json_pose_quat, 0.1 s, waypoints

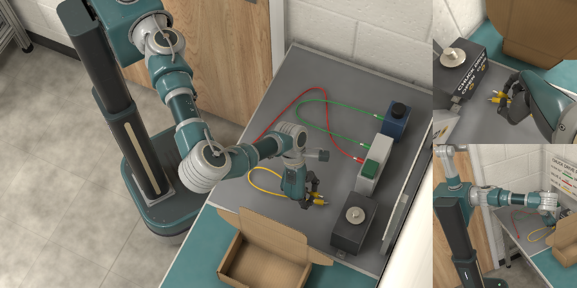R 267 -559 66, 44 -17 -88, -77 -57 -28, 3, tips 19 34 106, 21 57 109, 6 45 63, -10 43 56, -22 42 51. Base. Camera -145 -1154 1845, 13 44 -89, 88 -46 -10
{"arm": {"position": [0.267, -0.559, 0.066], "rotation": [0.031, -0.853, 0.462, -0.240], "gripper": 0.003, "thumb": [0.019, 0.034, 0.106], "index": [0.021, 0.057, 0.109], "middle": [0.006, 0.045, 0.063], "ring": [-0.010, 0.043, 0.056], "little": [-0.022, 0.042, 0.051]}, "base": [0.000, 0.000, 0.000]}

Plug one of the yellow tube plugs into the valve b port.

{"arm": {"position": [0.304, -0.522, 0.061], "rotation": [0.068, -0.863, 0.469, -0.175], "gripper": 0.000, "thumb": [0.021, 0.046, 0.100], "index": [0.021, 0.045, 0.101], "middle": [0.006, 0.044, 0.062], "ring": [-0.010, 0.043, 0.055], "little": [-0.021, 0.041, 0.051]}}
